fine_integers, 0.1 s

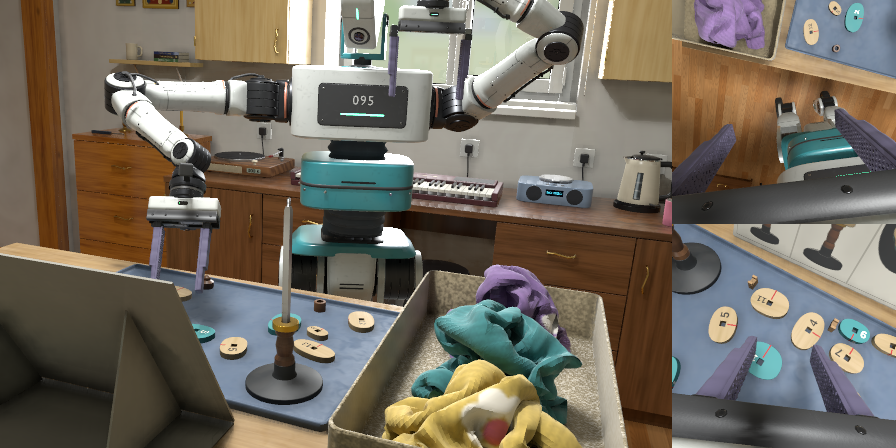R 516 -346 103, 58 0 -82, 0 -100 -1, 69. L 280 120 454, 0 0 -100, 0 -100 0, 128. Base. Camera 1606 -98 514, -97 3 -25, 2 100 4
51633,-34596,10335,-29902,100,-9483,6948,28043,11988,45448,31395,0,-28,12800,0,0,0

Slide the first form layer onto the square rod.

49484,-38673,9358,-29761,-746,-9371,6948,28050,12000,45452,31406,2,-14,12800,-16,0,-1
